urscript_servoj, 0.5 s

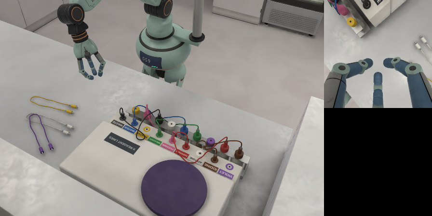R joints 1 33 64 18 75 64, 602 65 230, 4 30 -95, 36 -89 -27, 25, tips 0 -20 146, 18 10 147, -18 10 147. Torso joints 298. Base. Camera 1342 798 1027, -62 -35 -70, -50 87 1
servoj([0.0184, 0.5740, 1.1225, 0.3212, 1.3154, 1.1127])
rq_move(211)
set_thumb([0.000, -0.020, 0.146])
set_index([0.018, 0.010, 0.147])
set_middle([-0.018, 0.010, 0.147])
set_torso([0.298])
set_base([0.000, 0.000, 0.0000])

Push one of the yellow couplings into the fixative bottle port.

servoj([0.2488, 0.7898, 0.9918, 0.5607, 1.4297, 1.0617])
set_index([0.017, 0.010, 0.147])
set_middle([-0.018, 0.010, 0.148])
